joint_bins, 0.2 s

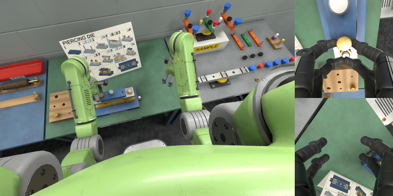R joints 5 -27 71 67 123 144 -18, 446 -233 190, 0 0 -100, -72 70 -1, 60, tips 18 -38 146, 18 38 147, -18 38 147, -18 -38 147. L joints -3 -5 27 95 110 159 106, 450 180 155, 0 0 -100, -99 12 0, 21, tips 19 18 146, 18 -18 147, -18 -5 142, -18 6 142. Torso joints 845. Base. Head -13 67. Camera 90 -14 847, 38 -9 -92, -23 -97 0

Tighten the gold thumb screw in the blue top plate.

128 128 128 128 128 128 128 123 128 128 128 128 128 128 128 128 128 128 128 128 128 127 131 126 128 128 122 13 128 128 128 128 128 128 128 128 128 128 128 128 128 128 128 128 128 128
